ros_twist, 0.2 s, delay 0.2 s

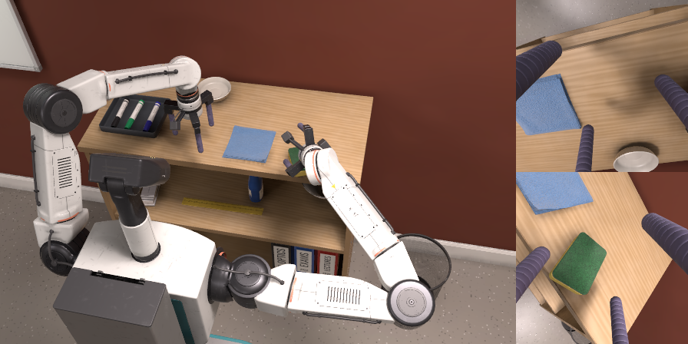R 546 -286 483, 75 33 -56, 52 23 83, 115. L 559 51 466, 0 0 -100, 0 100 0, 116. Camera -610 -492 1731, 63 19 -75, 23 -97 -6

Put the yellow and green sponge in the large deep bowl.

right_twist: {linear: {x: 0.095, y: 0.040, z: -0.098}, angular: {x: 0.00, y: -0.03, z: 0.00}}
right_gripper: {position: 0.115}
left_twist: {linear: {x: 0.000, y: 0.000, z: 0.000}, angular: {x: 0.00, y: 0.00, z: 0.00}}
left_gripper: {position: 0.116}
